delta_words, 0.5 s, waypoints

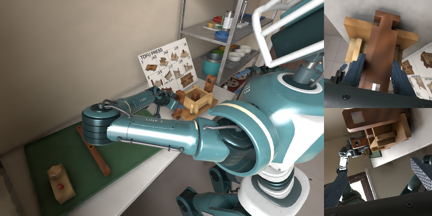R 432 487 797, -89 31 -33, 28 95 14, 110. L 95 530 661, 57 63 53, -67 -1 74, 43. Base. Camera 1448, 2 64 76, 100 -3 0

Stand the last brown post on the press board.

R right 0 tipaway 0 L right 5 up 1 away 3 tipaway 0 close 10 B500500500
